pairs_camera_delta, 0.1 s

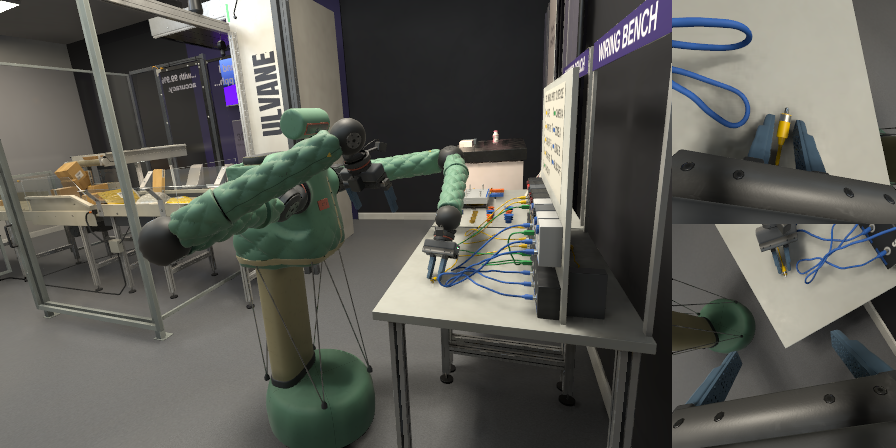R 105 -50 1022, 37 77 52, 74 9 -67, 110. L 327 174 1260, -28 93 -22, -77 -8 64, 24. Base. Camera 1374, -10 -97 -24

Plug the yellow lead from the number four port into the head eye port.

R: position x=+0 y=+0 z=+0 | L: position x=+0 y=+1 z=+1 rotation rx=+0.0 ry=+0.0 rz=-0.1
